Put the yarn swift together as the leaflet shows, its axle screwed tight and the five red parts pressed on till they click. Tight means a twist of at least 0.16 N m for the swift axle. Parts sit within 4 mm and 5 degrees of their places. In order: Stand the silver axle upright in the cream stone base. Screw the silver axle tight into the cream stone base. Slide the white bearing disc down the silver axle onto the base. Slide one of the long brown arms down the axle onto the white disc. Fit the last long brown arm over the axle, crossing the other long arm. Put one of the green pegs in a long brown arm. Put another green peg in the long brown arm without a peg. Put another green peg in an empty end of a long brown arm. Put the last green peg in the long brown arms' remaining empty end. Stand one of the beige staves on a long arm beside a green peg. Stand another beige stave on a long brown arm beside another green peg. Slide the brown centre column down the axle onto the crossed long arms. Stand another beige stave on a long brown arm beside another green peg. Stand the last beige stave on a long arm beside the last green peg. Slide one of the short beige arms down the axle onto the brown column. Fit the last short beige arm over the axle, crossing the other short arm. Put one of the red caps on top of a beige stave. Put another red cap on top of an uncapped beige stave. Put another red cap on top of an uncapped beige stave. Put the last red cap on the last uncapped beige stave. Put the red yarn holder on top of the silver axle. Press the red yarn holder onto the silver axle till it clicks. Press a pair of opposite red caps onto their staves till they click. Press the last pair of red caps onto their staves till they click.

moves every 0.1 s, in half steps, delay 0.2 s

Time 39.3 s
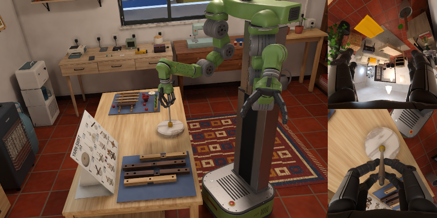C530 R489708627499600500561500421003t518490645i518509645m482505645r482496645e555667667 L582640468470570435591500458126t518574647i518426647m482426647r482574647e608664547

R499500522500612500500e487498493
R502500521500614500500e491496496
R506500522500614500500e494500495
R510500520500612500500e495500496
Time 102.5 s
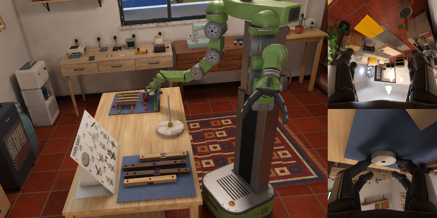C530 R457748762456572555421499438052t519470646i518537647m482529646r482471646e548683692 L583640468470570435591500458126t518574647i518426647m482426647r482574647e608665546

Rt500514497i500476495m500491498r500509498
Rt500510498i500482497m500504503r500496503
Rt500507499i500486498m500510505r500490505
Rt500506499i500489499m500511504r500489504
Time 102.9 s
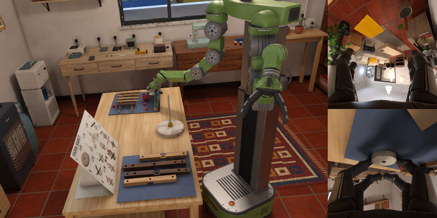C530 R457749763457572555421499438049t519472646i518536646m482510641r482490641e548683692 L582640468470570435591500458126t518574647i518426647m482426647r482574647e608665546

R503506502t500504500i500492500m500510503r500490503
R503494502t500501500i500496500m500511502r500489502
R502480504
R501466506
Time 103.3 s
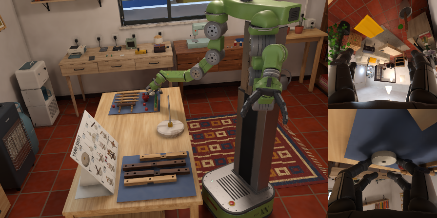C530 R457748762457572555421500438051t519470647i518537647m482523646r482477646e548683692 L582640468470570435591500458126t518574647i518426647m482426647r482574647e608665546

R500464503
R502478501t500504499i500495499m500499500r500501500
Rt500505499i500493499m500497500r500503500
Ri500492499r500504499
